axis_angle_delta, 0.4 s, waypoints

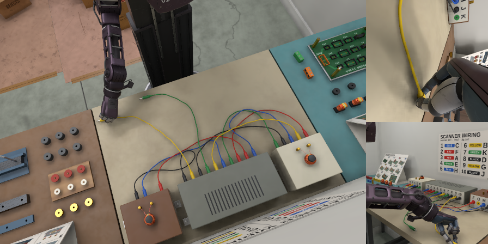R 198 -379 12, -11 -60 -79, 98 -19 0, 1, tips 13 30 104, 13 49 106, 5 37 54, -8 34 49, -18 34 44. Base. Camera 696 -214 965, -34 11 -93, 42 91 -5

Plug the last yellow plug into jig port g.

position: 0.6 0.1 2.4; rotation: -0.03 0.04 1.00 4.8; gripper: 0.0; thumb: 0.1 0.5 -0.1; index: 0.1 -0.6 -0.1; middle: 0.0 0.0 0.1; ring: 0.0 0.1 -0.1; little: 0.0 0.0 0.0
base: 0.0 0.0 0.0
